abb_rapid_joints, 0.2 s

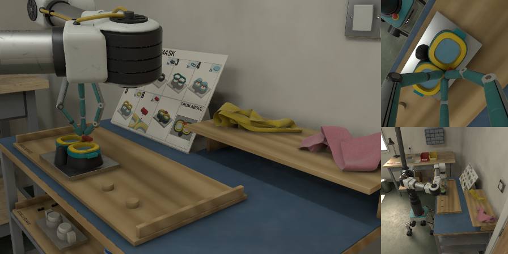R joints 96 33 -79 127 96 -99 89, 469 -29 94, 0 0 -100, 100 9 0, 4, tips 0 -10 198, 7 3 197, -7 4 197. Torso joints 260. Base. Camera 89 -921 380, 60 75 -28, 78 -63 1
MoveAbsJ [95.6,32.7,-78.6,127.1,95.7,-99.3,89.4], vmax, fine, tool0;
g_MoveTo 4.1;
Set_thumb [0.0,-10.3,197.8];
Set_index [6.7,3.3,197.3];
Set_middle [-6.8,3.6,197.3];
Set_torso [259.9];
Set_base [0.0,0.0,0.0];

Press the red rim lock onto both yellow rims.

MoveAbsJ [95.6,32.5,-78.8,126.8,95.7,-99.4,89.3], vmax, fine, tool0;
g_MoveTo 13.4;
Set_thumb [0.0,-13.0,199.4];
Set_index [11.7,6.5,199.2];
Set_middle [-11.8,6.8,199.2];
Set_base [0.0,0.1,0.0];
